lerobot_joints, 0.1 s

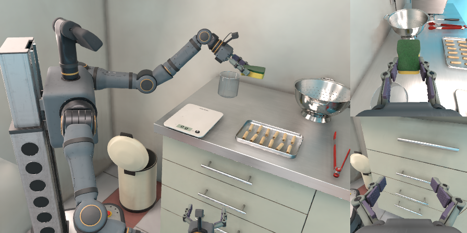R joints -5 57 69 149 -78 67, 482 -390 719, 49 87 -7, 87 -48 13, 106. L joints 79 -9 56 20 -79 160, 778 25 1069, 72 -47 -51, -56 -83 -3, 47. Torso joints 485. Camera 123 -1144 1543, 25 84 -49, 96 -26 5
{"right_j1.pos": -5.0, "right_j2.pos": 56.7, "right_j3.pos": 68.7, "right_j4.pos": 149.4, "right_j5.pos": -78.2, "right_j6.pos": 66.6, "right_grip.pos": 100, "left_j1.pos": 79.0, "left_j2.pos": -9.5, "left_j3.pos": 56.0, "left_j4.pos": 19.8, "left_j5.pos": -79.0, "left_j6.pos": 160.0, "left_grip.pos": 44, "t1.pos": 485.0}

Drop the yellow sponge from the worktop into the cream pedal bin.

{"right_j1.pos": -4.9, "right_j2.pos": 56.6, "right_j3.pos": 68.6, "right_j4.pos": 149.3, "right_j5.pos": -78.2, "right_j6.pos": 66.6, "right_grip.pos": 100, "left_j1.pos": 79.2, "left_j2.pos": -5.9, "left_j3.pos": 60.0, "left_j4.pos": 23.5, "left_j5.pos": -83.8, "left_j6.pos": 158.8, "left_grip.pos": 43, "t1.pos": 485.0}
